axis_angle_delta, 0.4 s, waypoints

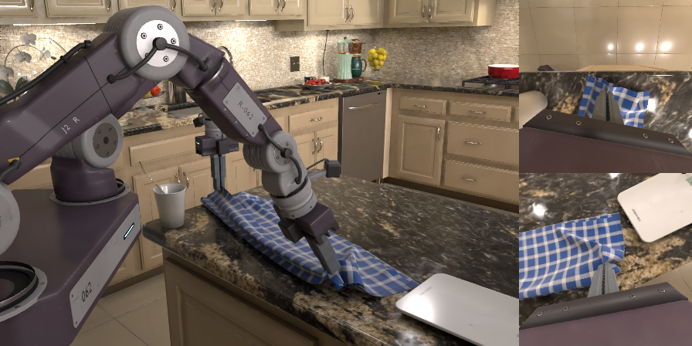R 510 119 63, 40 25 -88, 52 -85 0, 2. L 256 624 55, -1 0 -100, 85 52 -1, 3. Camera 410 -694 480, -3 96 -28, 100 2 -3

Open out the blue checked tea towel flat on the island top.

right position: 0.1 0.0 -0.1; gripper: 0.0
left position: 0.0 0.0 0.0; gripper: 0.6
